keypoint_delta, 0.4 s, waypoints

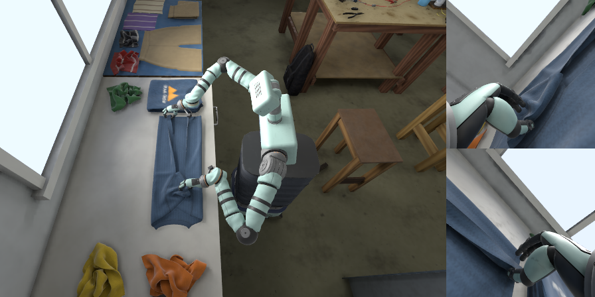R -270 1101 911, -34 94 -2, -94 -34 -6, 26, tips 13 20 104, 18 59 105, 3 58 105. L -127 1101 441, -44 90 -7, 88 44 16, 26, tips 12 -20 104, 17 -59 104, 3 -59 105. Base. Camera 1932, 5 85 53, 100 -6 0

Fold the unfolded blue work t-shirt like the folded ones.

R503499499514503501499501500t500495500i500505501m500506500 L501496499513505503500503501t500505501i501495501m500495501 B500500500
